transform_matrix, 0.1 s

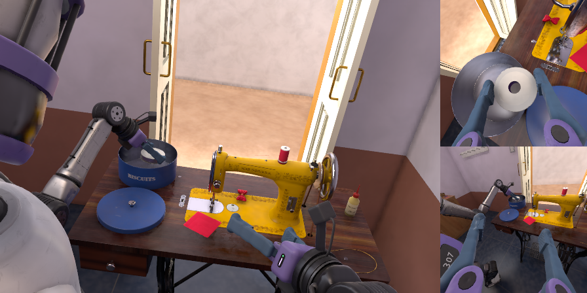R 409 -104 347, 26 93 -25, 85 -35 -40, 100. L 598 496 128, 67 -11 -74, -14 -99 1, 73. Camera 13 -374 753, 62 62 -49, 75 -66 12
right matrix: 0.464 0.845 0.264 0.409 0.106 -0.349 0.931 -0.104 0.879 -0.405 -0.251 0.347; gripper: 0.100
left matrix: 0.732 -0.142 0.666 0.598 -0.095 -0.990 -0.106 0.496 0.675 0.014 -0.738 0.128; gripper: 0.073

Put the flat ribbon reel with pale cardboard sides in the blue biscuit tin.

left matrix: 0.739 -0.072 0.669 0.614 -0.049 -0.997 -0.053 0.538 0.671 0.006 -0.741 0.127; gripper: 0.064
